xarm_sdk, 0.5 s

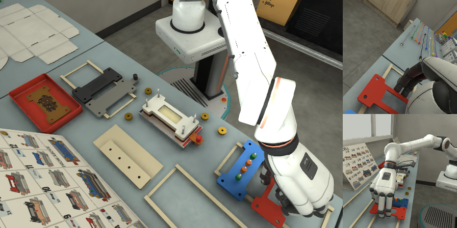R 320 784 44, -1 2 -100, -31 95 2, 49, tips 21 31 176, 33 102 178, 9 102 178, -14 59 80, -31 59 72. Base. Camera 632 753 561, -32 -48 -82, -85 53 2
arm.set_servo_cartesian([320.4, 783.6, 43.7, 178.7, -0.1, -162.1])
arm.set_gripper_position(307)
arm.move_thumb(21.4, 31.0, 176.4)
arm.move_index(33.4, 101.6, 178.0)
arm.move_middle(8.6, 101.7, 178.0)
arm.move_ring(-14.2, 59.4, 79.7)
arm.move_little(-30.9, 58.9, 72.2)
base.move(0.0, 0.0, 0.0)

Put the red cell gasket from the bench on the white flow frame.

arm.set_servo_cartesian([320.5, 781.4, 71.3, 178.7, -0.2, -162.1])
arm.set_gripper_position(216)
arm.move_thumb(22.1, 43.0, 174.4)
arm.move_index(32.9, 95.8, 177.0)
arm.move_middle(8.7, 96.1, 176.0)
arm.move_ring(-14.5, 59.6, 79.6)
arm.move_little(-30.3, 58.9, 72.0)
base.move(0.1, 0.1, 0.0)
